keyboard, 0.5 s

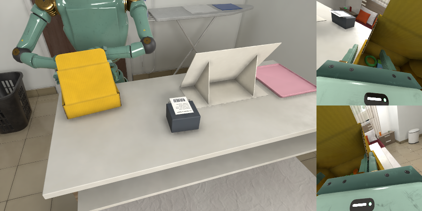R -429 509 793, 24 0 -97, -96 15 -24, 2. L -245 513 867, 48 20 -86, -85 -14 -51, 64. Base. Camera 1400, 0 62 79, 100 1 0

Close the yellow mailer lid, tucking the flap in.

R> x2 L> a5 r2 w8
